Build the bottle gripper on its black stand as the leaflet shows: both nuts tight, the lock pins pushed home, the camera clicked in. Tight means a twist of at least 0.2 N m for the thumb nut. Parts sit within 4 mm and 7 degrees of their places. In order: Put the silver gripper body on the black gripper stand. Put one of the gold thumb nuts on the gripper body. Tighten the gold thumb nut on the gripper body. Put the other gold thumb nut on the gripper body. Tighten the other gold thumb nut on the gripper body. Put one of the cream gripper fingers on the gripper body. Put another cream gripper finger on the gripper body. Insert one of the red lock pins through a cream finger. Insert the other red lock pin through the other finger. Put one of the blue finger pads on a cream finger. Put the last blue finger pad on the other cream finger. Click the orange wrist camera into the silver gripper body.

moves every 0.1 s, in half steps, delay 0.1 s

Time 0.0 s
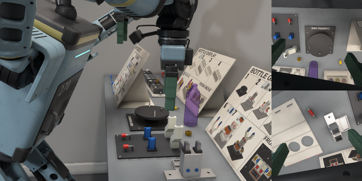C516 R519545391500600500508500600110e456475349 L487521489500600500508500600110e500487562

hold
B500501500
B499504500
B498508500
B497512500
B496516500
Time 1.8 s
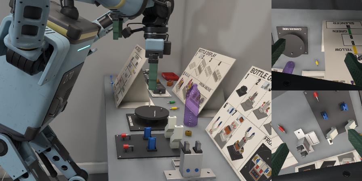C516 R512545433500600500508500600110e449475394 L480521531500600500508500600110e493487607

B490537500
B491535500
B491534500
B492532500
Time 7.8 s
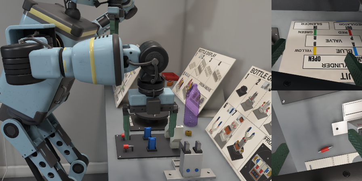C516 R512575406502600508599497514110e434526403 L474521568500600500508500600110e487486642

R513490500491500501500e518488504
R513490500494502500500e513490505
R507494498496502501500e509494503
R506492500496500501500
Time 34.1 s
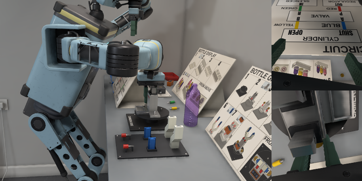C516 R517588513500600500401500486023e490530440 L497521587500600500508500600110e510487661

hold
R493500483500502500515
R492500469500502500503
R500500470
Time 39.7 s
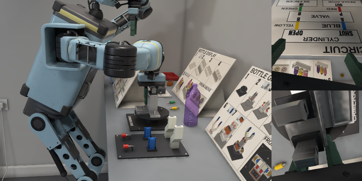C516 R518588513499600500401499487027e491530441 L497521587500600500508500600110e510486661

R496500499
R497500490
R498500495
hold
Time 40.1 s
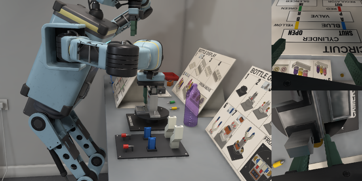C516 R517588513500600500401500487026e490530440 L497522587500600500508500600110e510487661

hold
R495500483
R493500472
R500500477
R506500494
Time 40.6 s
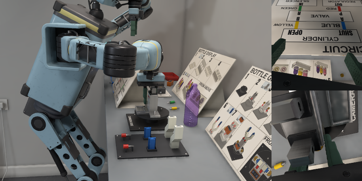C516 R517588510501600501401501487028e487530438 L498522587500600500508500600110e510487661

R507500522
R504498542
R494498534
R490498509
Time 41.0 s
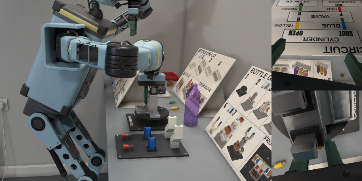C516 R517588514499600500401499487027e492530442 L497521587500600500508500600110e510487661

R491500478
R497502456
R501502467
R505502491
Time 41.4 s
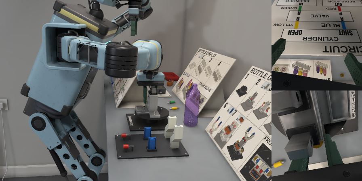C516 R517588511501600500401501487027e488530438 L498522587500600500508500600110e510487661

R506500524e524494521
R502500543e537492532
R494500534
R488500509
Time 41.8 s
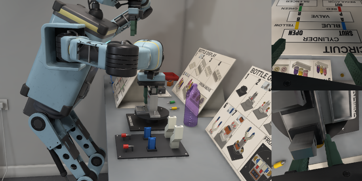C516 R517588515500600500401500487026e492530442 L497522587500600500508500600110e511487661

R490500475
R497502454
R505502463
R508502488
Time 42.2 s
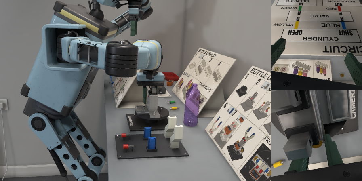C516 R517588511501600500401501487028e488530438 L498522587500600500508500600110e510487661

R507502522
R502500543
R496500535
R490498511
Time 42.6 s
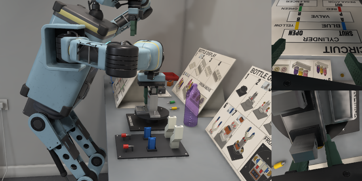C516 R517588514499600500401499487027e492530442 L497521587500600500508500600110e510487661

R490498480
R496500458
R502502465
R507502487
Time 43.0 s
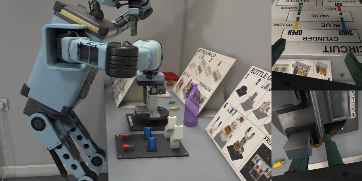C516 R517588510501600500401501487027e487531438 L498522587500600500508500600110e510487661

R506500519
R504498542e535494532
R495500532e524492523
R490500509
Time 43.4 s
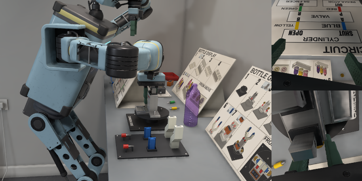C516 R517588514499600499401499487027e492530442 L497521587500600500508500600110e510487661

R490502480
R497502456
R503502463
R509502486
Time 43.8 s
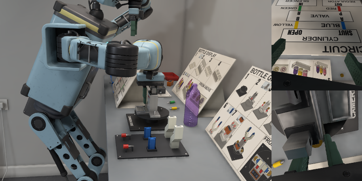C516 R517588511501600500401501487027e488530439 L498522588500600500508500600110e510487661

R508500520
R504500542
R497500527
R496500501
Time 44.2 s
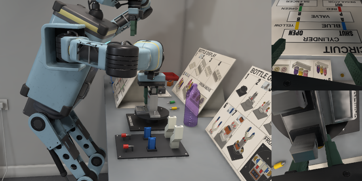C516 R517589514500600500401500487027e491531441 L497521587500600500508500600110e510487661

R495498490
hold
hold
hold
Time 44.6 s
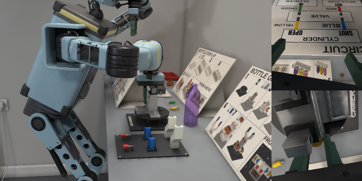C516 R517588513500600500401500487026e490530440 L497521587500600500508500600110e510487661

R503502499499534502474
R503502497499570502500e500498500
R501502496499584502500e500496500
R499500502500476500500e500502500
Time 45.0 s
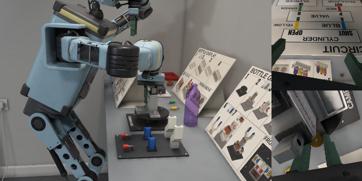C516 R518588513499600500404499527025e490530440 L497522587500600500508500600110e510487661

hold
hold
hold
R500500500
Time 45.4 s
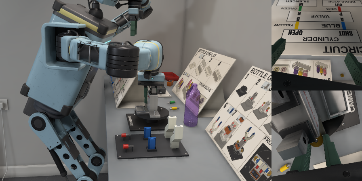C516 R517588513499600500400499501023e490531441 L497522587500600500508500600110e510486661

R500500500500502500500
R501502498500510500500
R501502496500520500500
R499502496500524500500
R499502497500520500500
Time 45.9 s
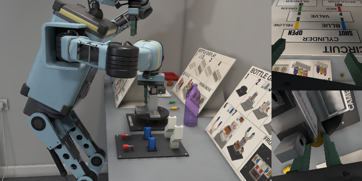C516 R517588513500600500401500512024e490531440 L497521587500600500508500600110e510486661

R499502497500512500500
hold
hold
R498502499500510500500
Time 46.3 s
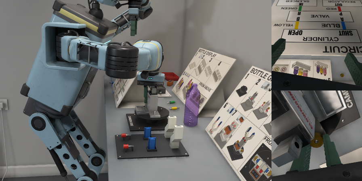C516 R517588513500600500401500516024e490531440 L497522587500600500508500600110e510486661

R499502497500518500500
R499502497500522500500
R500502500499522502500
hold
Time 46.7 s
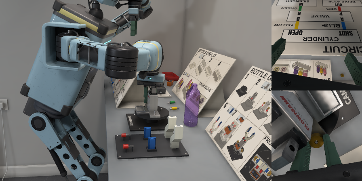C516 R518588512500600501404500528024e489531440 L497522587500600500508500600110e510486661

R500502500500506500500
R500502500500502500500
hold
R500502500500502500500
R500500500500508500500
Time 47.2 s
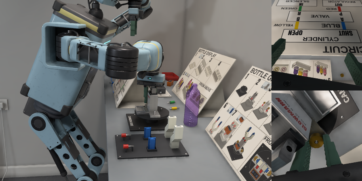C516 R518588512500600500405500532024e490531440 L497521587500600500508500600110e510486661

R500500500500516500500
R500500500500522500500
R500502500500520500500
R500502500500512500500
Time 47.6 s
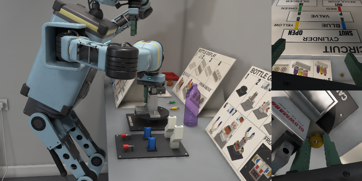C516 R518588512500600500409500541024e490532440 L497522587500600500508500600110e510486661

hold
hold
R499502502500454500515e502494501
R497502501500408500506e502494501
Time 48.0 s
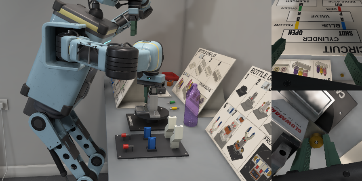C516 R518588512500600500411500546024e490532440 L497521587500600500508500600110e510486661

R497500501500390500500e500496500
R496498499500390500500e499496497
R496500499500390500500e499496497
R496502499500404500471
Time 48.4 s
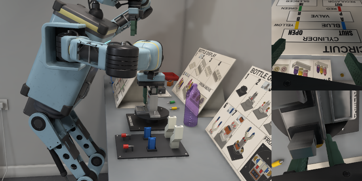C516 R517589512500600500407500464030e490531440 L497522587500600500508500600110e511487661

R502498501501482498500
R502498501500564500500
R502500501500604500500e502500501
R498500499500474500500
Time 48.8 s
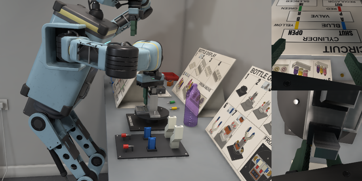C516 R517589512500600500409500458025e490531440 L497521587500600500508500600110e510487661

hold
R498500499
hold
hold
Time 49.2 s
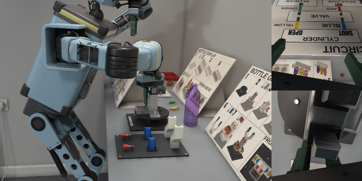C516 R517589512500600500414500448023e490531440 L497521587500600500508500600110e510487661

R500500500500508500500
R500500500500518500500
R501500498500522500500
R501500498500520500500
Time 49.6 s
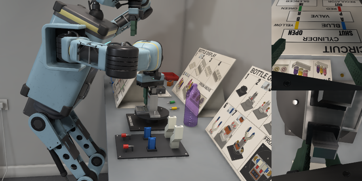C516 R517589512500600500411500453023e490531440 L497521587500600500508500600110e510487661

R501500498500512500500
hold
hold
R501500498500510500500
